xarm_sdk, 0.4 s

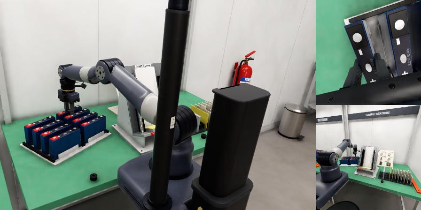R 724 140 91, 0 0 -100, -94 -35 0, 27. Base. Camera -506 548 704, 71 -58 -40, -60 -80 8
arm.set_servo_cartesian([724.2, 140.2, 90.8, 179.8, 0.0, -69.5])
arm.set_gripper_position(212)
base.move(0.0, 0.0, 0.0)

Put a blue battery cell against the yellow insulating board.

arm.set_servo_cartesian([723.8, 140.4, 96.6, 179.8, 0.0, -69.5])
arm.set_gripper_position(4)
